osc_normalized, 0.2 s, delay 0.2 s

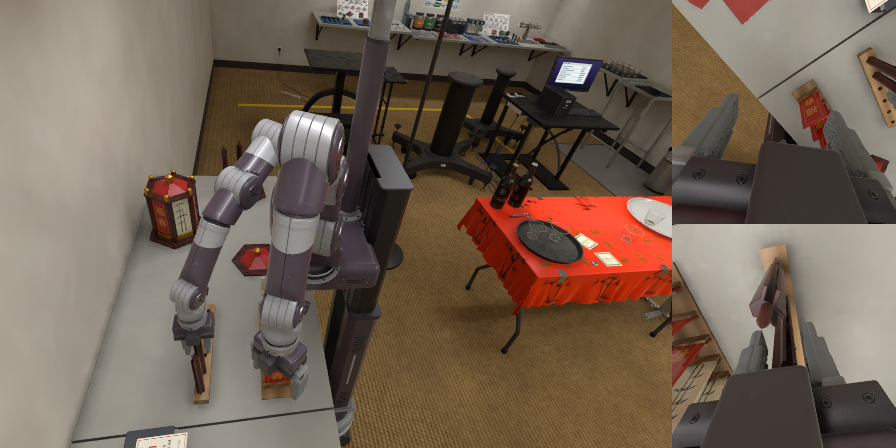R 350 206 156, 0 0 -100, 100 0 0, 41. L 153 420 361, 0 0 -100, 71 -71 0, 94. Base. Camera 199 817 1105, -21 -74 -63, -98 17 13

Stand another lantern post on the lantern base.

[-0.004, 0.003, -0.001, -0.004, 0.003, 0.001, 0.99, 0.000, 0.000, 0.000, 0.000, 0.000, 0.000, -1.00, 0.000, 0.000, 0.000]
